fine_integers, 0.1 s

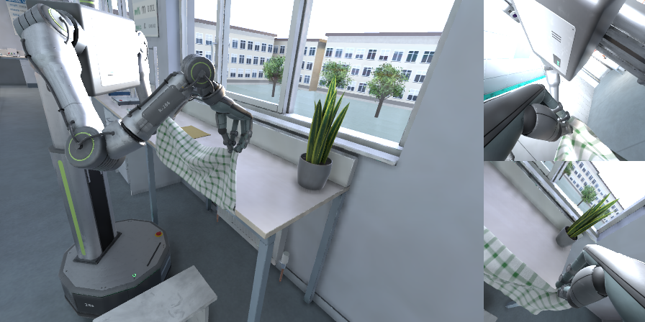R 674 -329 1123, 12 -12 -99, 71 71 0, 0, tips 15 47 148, 26 58 149, 3 58 149, -14 57 144, -33 60 130. L 299 48 1122, -7 -71 -70, 42 61 -67, 0, tips 20 -49 149, 27 -64 151, 5 -59 150, -15 -57 145, -33 -60 130. Camera 738 -1000 1380, -4 91 -41, 99 8 9
67439,-32931,112308,11405,27566,-969,0,1538,4736,14771,2624,5833,14909,303,5772,14919,-1446,5726,14446,-3276,5957,13039,29919,4821,112195,6540,27287,-11681,0,2017,-4939,14919,2746,-6448,15092,516,-5852,15001,-1498,-5740,14498,-3323,-6008,13010

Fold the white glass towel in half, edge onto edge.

67442,-32942,112317,11402,27564,-965,0,2357,8814,12629,2203,3524,13731,550,4552,14192,-1446,5725,14448,-3270,5953,13040,29916,4840,112205,6539,27292,-11676,0,1948,-7245,14010,2418,-4757,14476,525,-5155,14624,-1499,-5750,14504,-3318,-6004,13010
